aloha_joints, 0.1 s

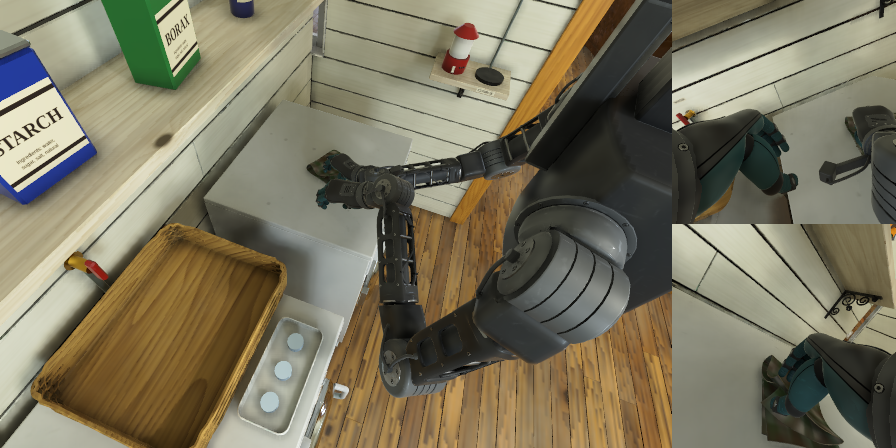R joints 15 20 -49 87 -41 -62 85, 577 -157 35, 45 -15 -88, 83 -28 48, 32, tips 15 23 125, 21 70 125, 4 70 125, -13 71 122. L joints 8 15 -48 118 -21 -80 70, 455 15 149, 22 -21 -95, -95 -27 -17, 36, tips 15 -21 124, 21 -72 125, 4 -72 125, -12 -73 122. Torso joints 503. Base. Camera 188 552 860, 26 -53 -80, -83 -54 9
[0.134, 0.262, -0.837, 2.064, -0.367, -1.397, 1.216, 0.37, 0.015, -0.021, 0.124, 0.021, -0.072, 0.125, 0.004, -0.072, 0.125, -0.012, -0.073, 0.122, 0.257, 0.357, -0.847, 1.521, -0.722, -1.080, 1.486, 0.34, 0.015, 0.023, 0.125, 0.021, 0.070, 0.125, 0.004, 0.070, 0.125, -0.013, 0.071, 0.122, 0.503, 0.000, 0.000, 0.000]

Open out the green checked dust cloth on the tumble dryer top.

[0.134, 0.262, -0.837, 2.064, -0.367, -1.397, 1.216, 0.38, 0.015, -0.021, 0.124, 0.021, -0.072, 0.125, 0.004, -0.072, 0.125, -0.012, -0.074, 0.122, 0.263, 0.340, -0.850, 1.512, -0.725, -1.087, 1.480, 0.34, 0.015, 0.023, 0.125, 0.021, 0.070, 0.125, 0.004, 0.070, 0.125, -0.013, 0.071, 0.122, 0.503, 0.000, 0.000, 0.000]
